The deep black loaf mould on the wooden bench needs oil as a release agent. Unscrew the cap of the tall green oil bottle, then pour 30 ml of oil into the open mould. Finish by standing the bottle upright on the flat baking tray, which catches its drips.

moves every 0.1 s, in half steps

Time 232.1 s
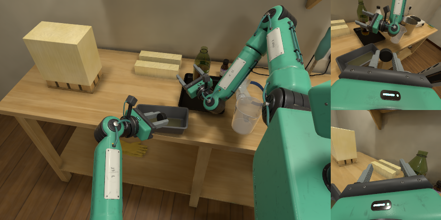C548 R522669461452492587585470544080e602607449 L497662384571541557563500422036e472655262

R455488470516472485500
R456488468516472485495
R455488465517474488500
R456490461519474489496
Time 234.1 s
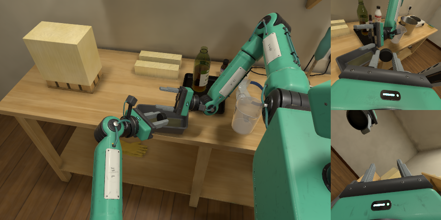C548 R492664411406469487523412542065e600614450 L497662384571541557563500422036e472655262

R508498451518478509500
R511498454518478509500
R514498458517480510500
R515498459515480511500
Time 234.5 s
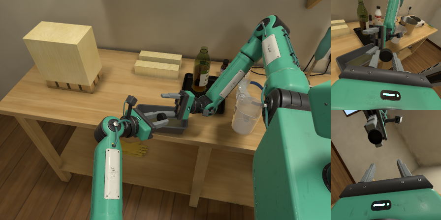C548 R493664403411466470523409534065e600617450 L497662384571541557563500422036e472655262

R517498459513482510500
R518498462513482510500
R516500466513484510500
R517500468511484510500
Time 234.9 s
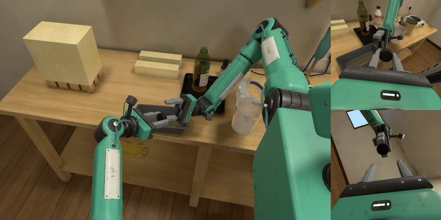C548 R497664395419462456527408529065e599619450 L497662384571541557563500422036e472655262

R518498471509486509500
R517498473509488509500
R517498475506488510500
R515498478505490509500
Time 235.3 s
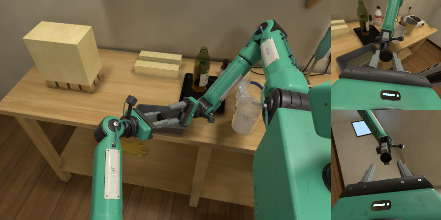C548 R501665389427460445531409526065e599621450 L497662384571541557563500422036e472655262

R510498485505494504500
hold
hold
hold
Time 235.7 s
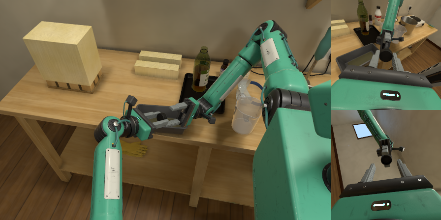C548 R501665388429460443531408525065e599621450 L497662384571541557563500422036e472655262

R500496496
R498496495500500500497
R495494491
R494492490500500500496
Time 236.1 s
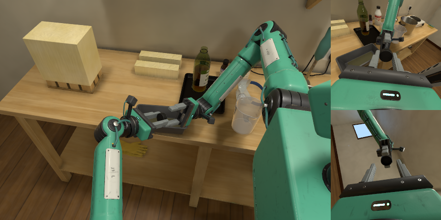C548 R500664387429460443531408525058e599622450 L497662384571541557563500422036e472655262

R491490487
R489488486500500500497
R489488486
R489490486
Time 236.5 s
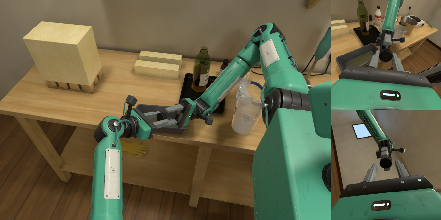C548 R497662384429460443531409525055e599624450 L497662384571541557563500422036e472655262

R490492489
R492492489500500500496
R495492491
R497494492
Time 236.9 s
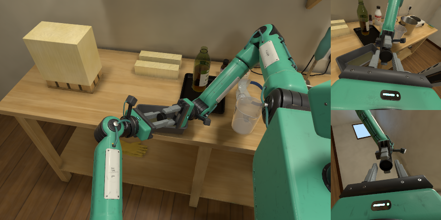C548 R495661383428460443531408526051e598625450 L497662384571541557563500422036e472655262

hold
hold
R502496496500500500496
hold
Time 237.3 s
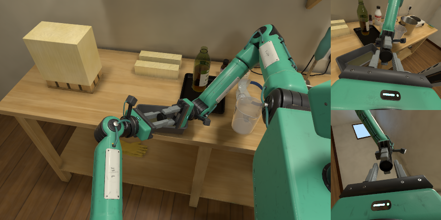C548 R495660382428460443531409526047e598626450 L497662384571541557563500422036e472655262

R503498499502500501496
hold
R502498496500500500496
R502498496
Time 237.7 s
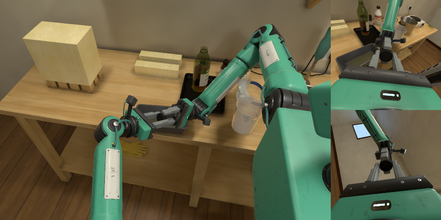C548 R495661383429460443531408525039e598625450 L497662384571541557563500422036e472655262

R502498496500500500496
hold
R502498496500500500496
hold
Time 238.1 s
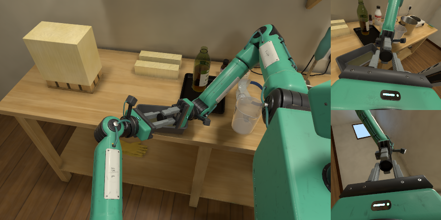C548 R495661382429460443531409526036e598626450 L497662384571541557563500422036e472655262

R502498496500500500496
hold
R504498497500500500505
hold
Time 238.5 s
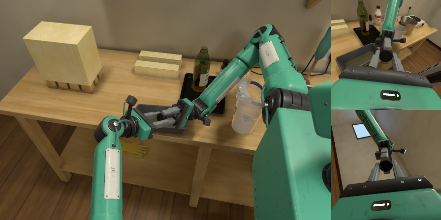C548 R495661383428460443531409526036e598626450 L497662384571541557563500422036e472655262

hold
R501498498 L501498498500500500540
L501498498500500500540
L502498496502500501540
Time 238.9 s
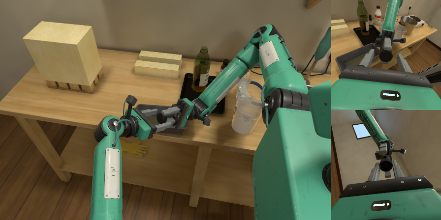C548 R495661383428460443531409526036e598626450 L497662384571541557563500422076e472655262

L502498496502500501540
L502498496500500500534
hold
hold
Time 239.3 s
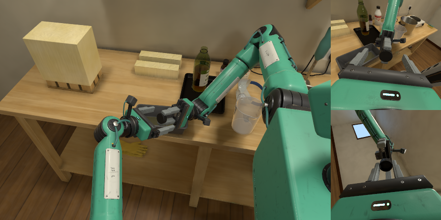C548 R495661383428460443531409526036e598626450 L497662384571541557563500422110e472655262

hold
hold
hold
hold
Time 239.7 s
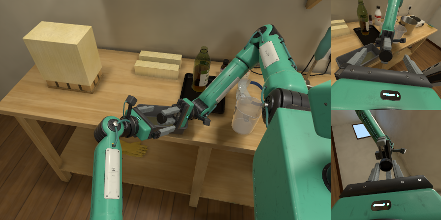C548 R495661383428460443531409526036e598626450 L497662384571541557563500422110e472655262

L498496495
L494494490
L487490485
L483484481
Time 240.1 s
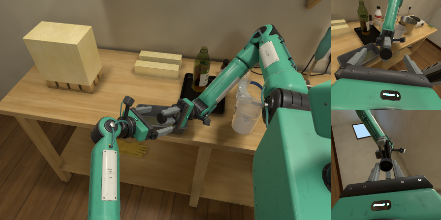C548 R495661383428460443531409526036e598626450 L495661382571541557563500422110e471655261

L476482475
L474480472
L470478470
L470478470
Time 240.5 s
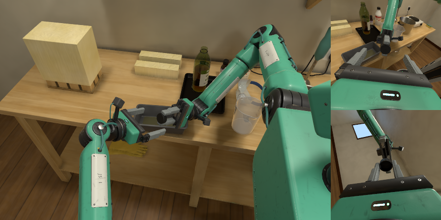C548 R495661383429460443531409526036e598626450 L488656377571541557563500422110e469653256

L469480472
L471480473
L474482475
L479486479
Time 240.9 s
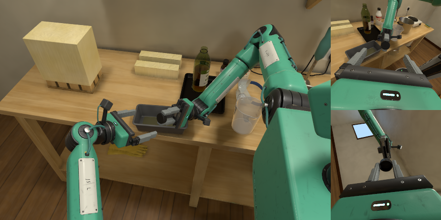C548 R495661383428460443531409526036e598626450 L481653371571541557563500422110e467651252

L485488484
L492492489
hold
hold
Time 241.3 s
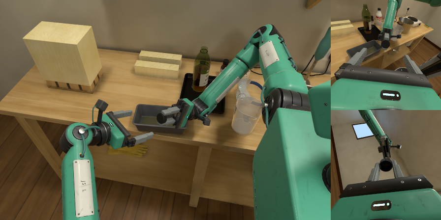C548 R495661383428460443531409526036e598625450 L479652370571541557563500422110e466650251

L502498496
hold
R502498496502500501500
R499494497506500496500
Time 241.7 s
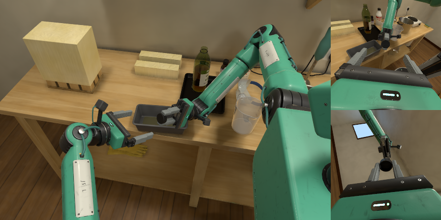C548 R495661383428460443531408525036e598625450 L479652370571541557563500422110e466650251

R496490503512502494500
R494490504515504492500
R494492504516504490500
R493494506519504489500
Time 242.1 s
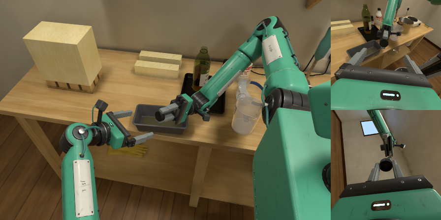C548 R493659384425470441526405515036e599618451 L479652370571541557563500422110e466650251

R492498507520504485500
R493500510521506483500e513460495
R495502511521508483500
R496506513522508482500
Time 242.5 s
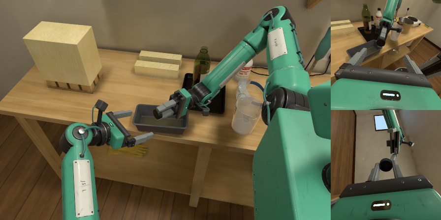C548 R491660387419492441513401497036e602608450 L479652370571541557563500422110e466650251

R498510514520508481500
R499512517521510479500
R501514521524510478500
R506516520523510475500
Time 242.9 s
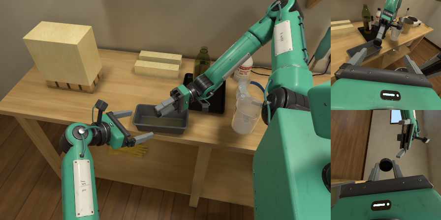C548 R491663392416515448496402479036e605598447 L479652370571541557563500422110e466650251

R509518522523510475500
R513522524523510475500
R517524526521508475500
R521524526519508474500
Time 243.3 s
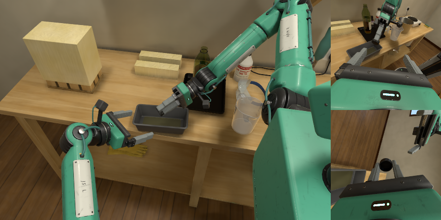C548 R494669398418539458475410465036e607589445 L479652370571541557563500422110e466650251

R526526525520510472500
R528524525518510471500
R534524525518508471500
R537526524516508472500
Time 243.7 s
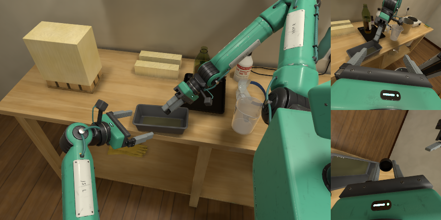C548 R500674404426561471454423456036e610583442 L479652370571541557563500422110e466650251

R540526523516508472500
R542524522516506470500
R545522521515506469500
R549522519512506470500
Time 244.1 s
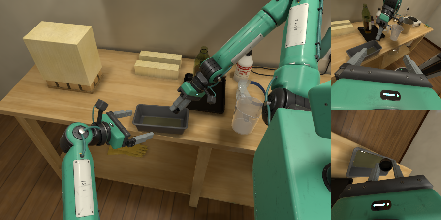C548 R509680410441579482436441451036e608574438 L479652370571541557563500422110e466650251

R551520518511506472500
R554520517511506472500
R553518514509504471500
R554518512507504470500
